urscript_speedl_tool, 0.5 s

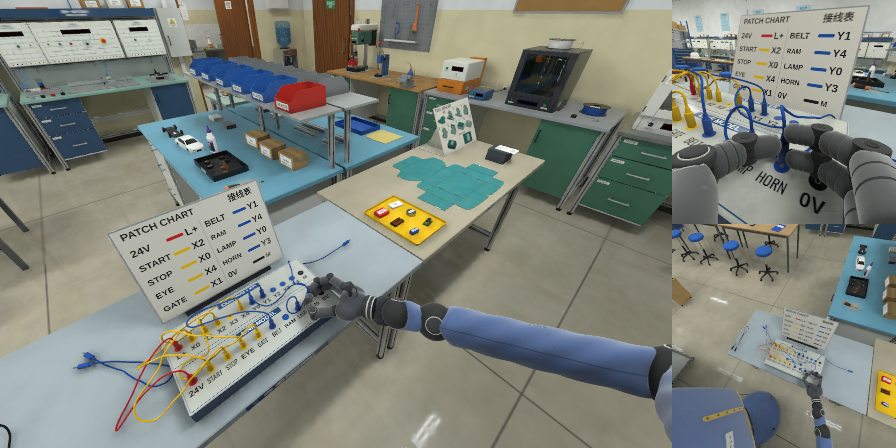R -83 671 516, -90 19 39, 40 0 92, 3, tips 0 -14 159, 15 9 160, -15 13 161. Base. Head -2 38. Camera 751, 0 62 79, 100 0 0

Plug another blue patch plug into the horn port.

speedl(in_tool([-0.020, 0.000, 0.003, 0.00, 0.00, 0.00]), a=5)
rq_move(255)
set_thumb([0.000, 0.000, 0.000])
set_index([0.000, 0.000, 0.000])
set_middle([0.000, 0.000, 0.000])
set_base([0.000, 0.000, 0.000])
set_head([0.00, 0.00])
